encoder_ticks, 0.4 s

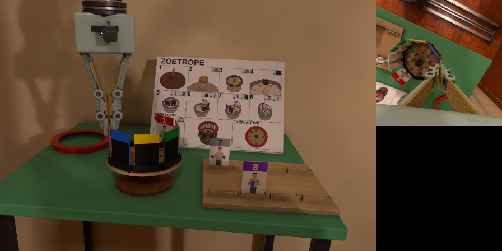R joints -47 50 89 0 41 -148, 624 636 150, 0 0 -100, -27 96 0, 1. Torso joints 163. Camera -74 413 377, 95 6 -30, 7 -100 3
1513,2618,3058,2046,2516,360,1,163

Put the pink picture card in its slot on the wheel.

1512,2619,3061,2046,2511,360,0,163
